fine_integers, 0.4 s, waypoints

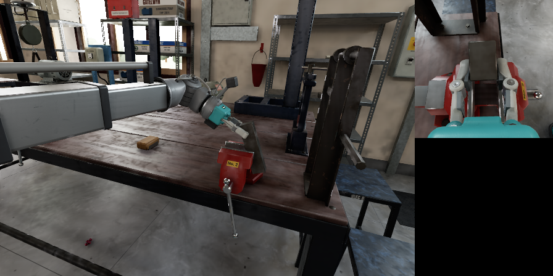R 417 714 968, 88 0 -48, 0 -100 1, 25. Camera 512 161 1156, -32 88 -35, 94 35 3
41719,71354,96806,26964,110,16003,2475

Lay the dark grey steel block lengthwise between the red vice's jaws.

36412,71480,95562,27613,43,14929,45
